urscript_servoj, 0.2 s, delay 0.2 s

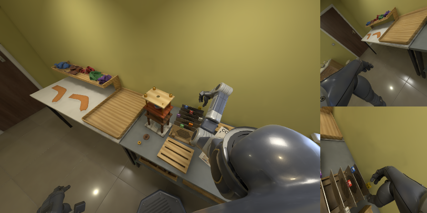R joints 39 43 19 68 8 -78 -35, 497 -582 292, 0 0 -100, 94 -34 0, 35, tips 15 22 124, 24 72 126, 7 72 125, -10 40 66, -21 40 59. L joints 69 -41 -16 134 22 -62 -48, 298 296 254, 12 3 -99, -95 -28 -13, 96, tips 15 12 123, 21 -106 124, 4 -106 125, -13 -107 122, -28 -104 102. Torso joints 758. Base. Head -26 46. Camera 110 -34 860, 63 -30 -72, -43 -90 0
servoj([0.6738, 0.7442, 0.3229, 1.1920, 0.1482, -1.3688, -0.6138]) # right
rq_move(163) # right
set_thumb([0.015, 0.022, 0.124]) # right
set_index([0.024, 0.072, 0.126]) # right
set_middle([0.007, 0.072, 0.125]) # right
set_ring([-0.010, 0.040, 0.066]) # right
set_little([-0.021, 0.040, 0.059]) # right
servoj([1.2077, -0.7082, -0.2708, 2.3389, 0.3813, -1.0840, -0.8446]) # left
rq_move(0) # left
set_thumb([0.015, 0.012, 0.123]) # left
set_index([0.021, -0.106, 0.124]) # left
set_middle([0.004, -0.106, 0.125]) # left
set_ring([-0.013, -0.107, 0.122]) # left
set_little([-0.028, -0.104, 0.102]) # left
set_torso([0.758])
set_base([0.000, 0.000, 0.0000])
set_head([-0.4499, 0.7984])

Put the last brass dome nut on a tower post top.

servoj([0.6751, 0.7448, 0.3237, 1.1903, 0.1493, -1.3686, -0.6151]) # right
rq_move(162) # right
servoj([1.2072, -0.7100, -0.2722, 2.3389, 0.3796, -1.0817, -0.8440]) # left
set_base([-0.061, -0.048, 0.0001])
